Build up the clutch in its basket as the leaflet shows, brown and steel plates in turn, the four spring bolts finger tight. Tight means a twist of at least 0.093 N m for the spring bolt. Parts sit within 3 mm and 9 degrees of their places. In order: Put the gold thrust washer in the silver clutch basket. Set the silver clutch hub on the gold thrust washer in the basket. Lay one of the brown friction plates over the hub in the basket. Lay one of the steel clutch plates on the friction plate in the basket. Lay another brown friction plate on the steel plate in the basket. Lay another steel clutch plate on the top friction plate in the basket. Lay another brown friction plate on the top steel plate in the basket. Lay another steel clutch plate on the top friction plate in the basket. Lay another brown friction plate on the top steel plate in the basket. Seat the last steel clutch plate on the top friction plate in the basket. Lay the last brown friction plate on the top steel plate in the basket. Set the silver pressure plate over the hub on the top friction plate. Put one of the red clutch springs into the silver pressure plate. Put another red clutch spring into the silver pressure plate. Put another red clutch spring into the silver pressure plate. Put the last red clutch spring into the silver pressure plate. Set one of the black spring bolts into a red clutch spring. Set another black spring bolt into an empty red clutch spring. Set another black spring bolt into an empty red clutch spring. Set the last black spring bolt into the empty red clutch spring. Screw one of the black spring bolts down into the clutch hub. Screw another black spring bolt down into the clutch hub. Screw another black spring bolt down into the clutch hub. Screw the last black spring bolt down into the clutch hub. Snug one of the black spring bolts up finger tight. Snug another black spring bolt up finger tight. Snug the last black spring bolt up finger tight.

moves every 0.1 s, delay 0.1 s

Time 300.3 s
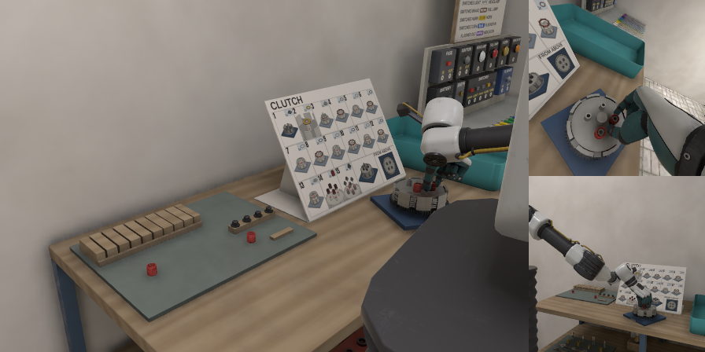C522 R603614503484597519578500563012t515529624i515566625m507545563r490543556l478542551e639550414

Rm500499505r500499505l500499503
Rm500498505r500499503l501498506
Rm499500507r500501505
Rl500500503
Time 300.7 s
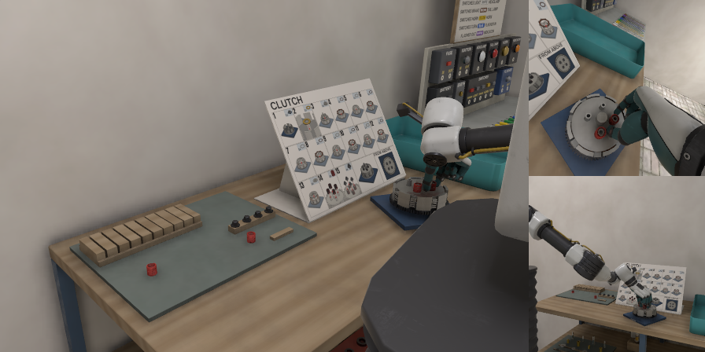C522 R603614503484597519578500563012t515527624i515567625m507543569r490541561l478539556e639550414

Rm499501504r500501503l500500502
Rr500500502
R499491499
R498480499r500499501
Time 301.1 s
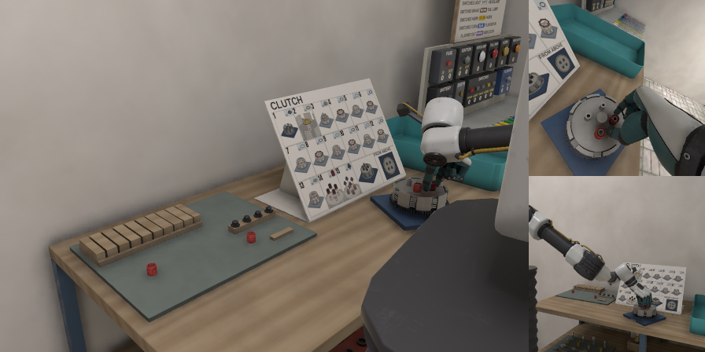C522 R603614503484597519578500563013t515527624i515567625m506543573r490541565l478539559e639550414

R486472496501496499500r500499501
R467472491500490498500
R450478486500485497500
R440484484500483497500
